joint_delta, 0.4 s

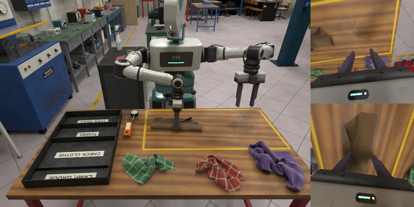R joints 96 15 -100 98 -88 81 -3, 428 -13 853, 5 -1 -100, 100 -8 5, 80. L joints 112 62 -94 103 -82 97 -139, 467 329 1002, 14 0 -99, -1 100 0, 60. Torso joints 305. Base. Camera 1299 -106 1535, -85 -2 -53, -1 100 -2

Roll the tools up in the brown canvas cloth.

R488500491499487489502500 B500500500
